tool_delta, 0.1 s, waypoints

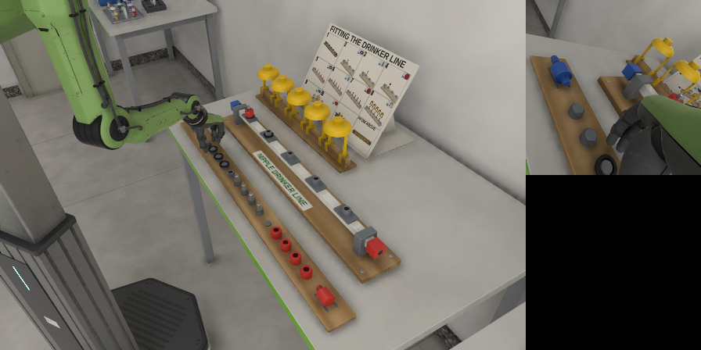R -212 742 1077, 0 100 0, 46 0 89, 43, tips 15 18 124, 23 76 125, 6 76 125, -10 40 66. Base. Camera 786, -4 63 77, 100 7 0

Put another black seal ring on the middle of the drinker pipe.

R500500515500500501499t500500500m500500500r500500500 B500500500
